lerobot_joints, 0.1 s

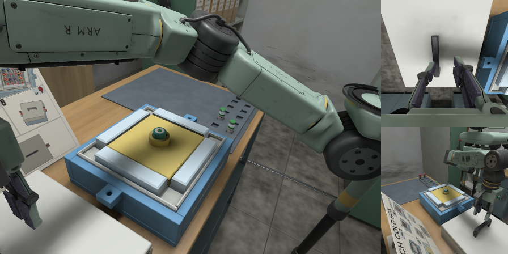R joints -13 113 -89 66 -69 100 81, 628 448 965, -1 -1 -100, 0 -100 1, 40. Torso joints 579. Base. Camera 382 494 1260, 31 -75 -58, -87 -47 13
{"j1.pos": -12.6, "j2.pos": 113.0, "j3.pos": -89.3, "j4.pos": 66.3, "j5.pos": -68.6, "j6.pos": 100.1, "j7.pos": 81.0, "grip.pos": 33, "t1.pos": 579.3, "forward.pos": 0.0, "left.pos": 0.0, "turn_left.pos": 0.0}

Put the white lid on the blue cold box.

{"j1.pos": -15.9, "j2.pos": 111.5, "j3.pos": -90.9, "j4.pos": 63.2, "j5.pos": -70.2, "j6.pos": 98.6, "j7.pos": 80.5, "grip.pos": 33, "t1.pos": 579.3, "forward.pos": 0.0, "left.pos": 0.0, "turn_left.pos": 0.0}
